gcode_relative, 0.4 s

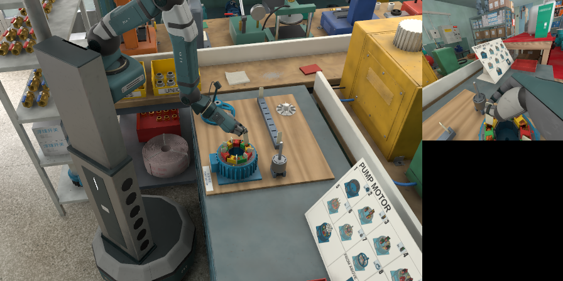R 210 -494 199, 63 -38 -67, -54 -84 -4, 0, tips 15 41 124, 16 55 125, 7 45 63. Base. Camera -682 -1039 1113, 58 45 -68, 59 -81 -4

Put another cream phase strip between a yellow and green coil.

G91 G1 X-1.9 Y1.9 Z-2.6 A-0.9 B-1.0 C-0.6 S0.0
